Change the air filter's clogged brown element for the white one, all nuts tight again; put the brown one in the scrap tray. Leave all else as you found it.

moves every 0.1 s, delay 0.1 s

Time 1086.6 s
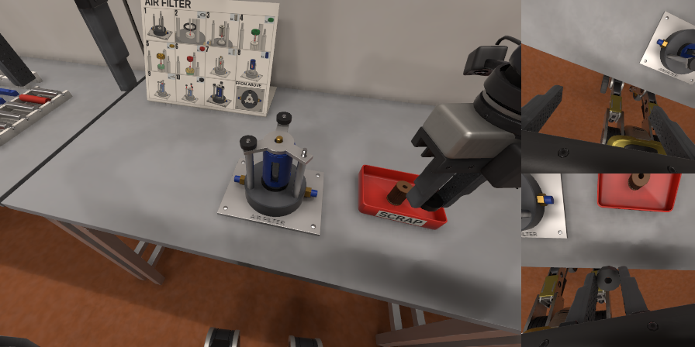C551 R553559289500600500600500502028e621511260 L449531307500600500600500491110e395478259 E505550

R468481524e471479531
R465489526
R465496525
R468499523
R471500521
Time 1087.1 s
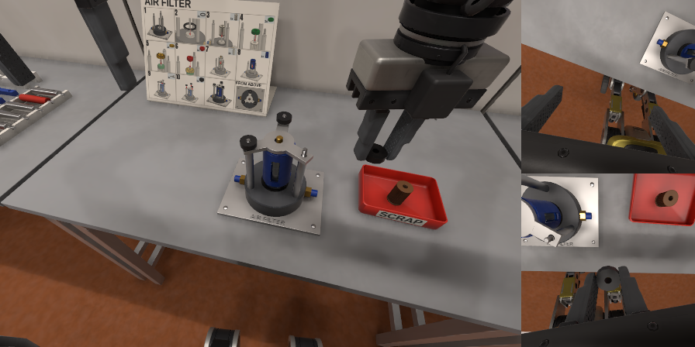C551 R536552302500600499600500502028e605502277 L449531307500600500600500491110e396478259 E505550

R474500518
R476500516
R478500514
R480501513e480496510
R484504511
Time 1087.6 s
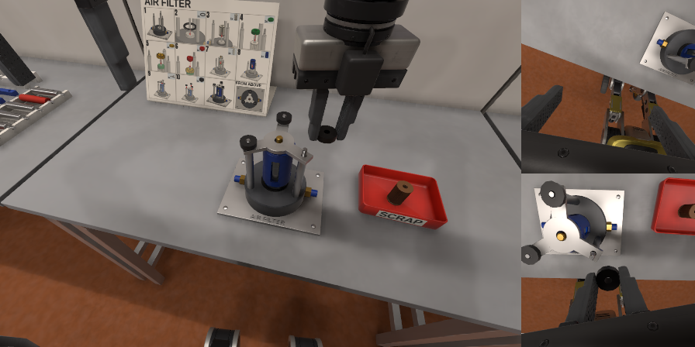C551 R524552310500600499600500502028e592501287 L449531307500600500600500491110e395478259 E505550

R488507508
R494509505
R498508503
R499507501
R499507500
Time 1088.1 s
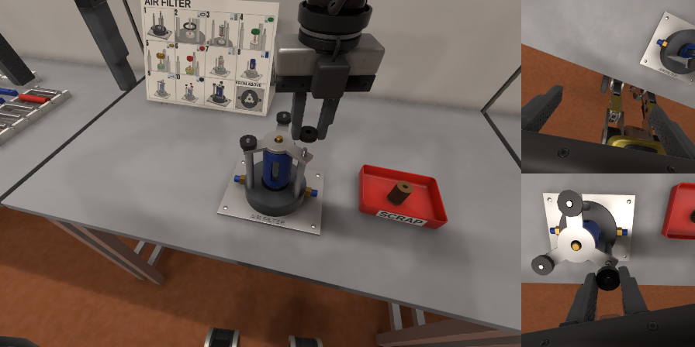C551 R518556314500600500600500502028e586501290 L449531307500600500600500491110e395478259 E505550

R500506500
R501505500
hold
hold
hold
